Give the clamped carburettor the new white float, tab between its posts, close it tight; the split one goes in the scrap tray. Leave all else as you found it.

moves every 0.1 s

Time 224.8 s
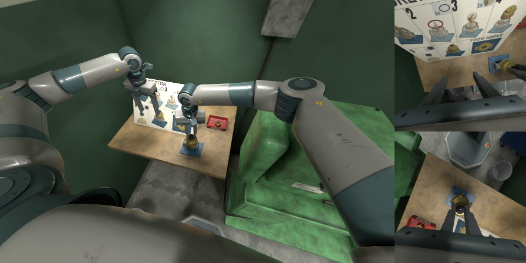C553 R496653357500600500400500503024e570563322 L442631380500600500596500471080e375570329 E518552

R501499498501564500500
R501499498500545500500
R501499498500524500500
hold
R501499499
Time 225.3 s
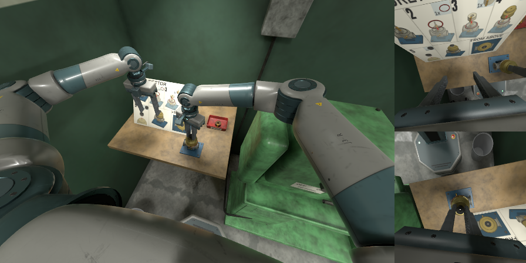C553 R496653357500600501418500558024e571564322 L442631380500600500596500471080e375570328 E518552

hold
R501499499500502500532
hold
R501499499500501500500
hold
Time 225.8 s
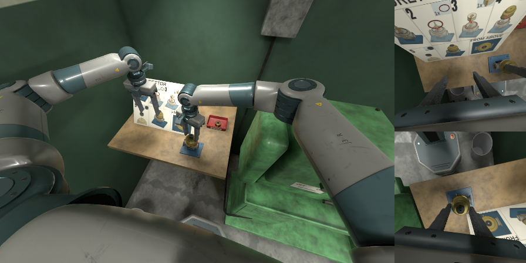C553 R496653357500600501419500559056e571564322 L442631380500600500596500471080e375570329 E518552

R500497498
R500488498
R501476498
R503464497
R507456494
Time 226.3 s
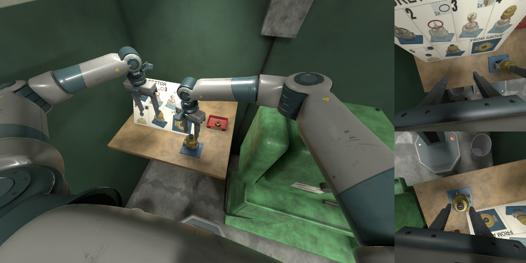C553 R496647357500600501419500559056e572560322 L442631380500600500596500471080e375570328 E518552

R518453487
R529454481e532468496
R538457475e542468492
R541461473
R535469475
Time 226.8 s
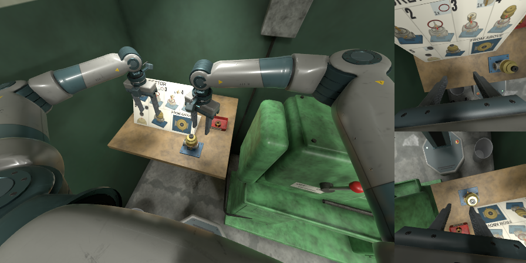C553 R509626348500600501419499559056e587546320 L442631380500600500596500471080e375570329 E518552

R527476481
R516486488
hold
L500499499
hold
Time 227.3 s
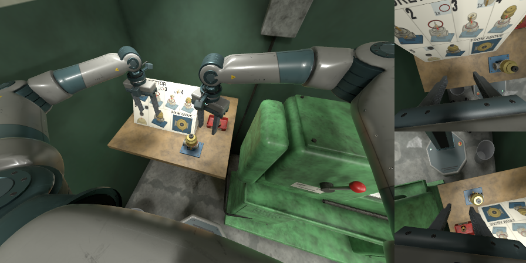C553 R514621345500600501419500559056e594541317 L442631380500600500596500471080e375570329 E518552

hold
hold
hold
hold
hold
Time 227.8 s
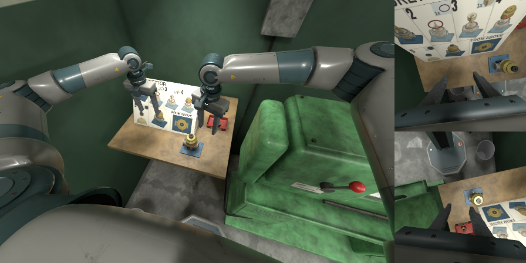C553 R514621345500600501419500559056e594541317 L442631380500600500596500471080e374570329 E518552

hold
hold
